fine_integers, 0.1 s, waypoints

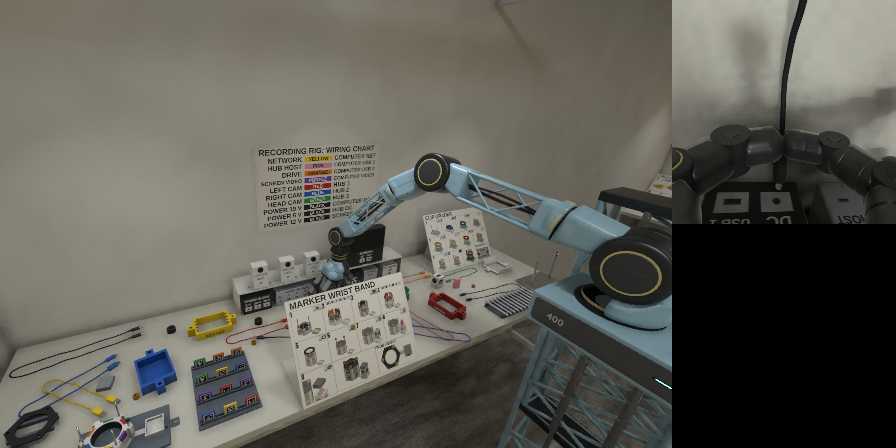R 350 -777 821, 14 4 -99, 99 8 14, 0, tips 0 -12 159, 30 94 177, 0 8 161, -30 94 177. Base. Camera 896 220 1636, -44 -81 -39, -88 46 5
35013,-77699,82126,20757,22532,1893,0,0,-1211,15881,3034,9389,17690,0,773,16107,-3035,9381,17658,0,0,0

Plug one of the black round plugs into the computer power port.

34969,-78311,82234,20752,22532,1893,0,0,-653,15524,3034,9378,17698,0,-174,15551,-3034,9427,17657,-13,0,-1
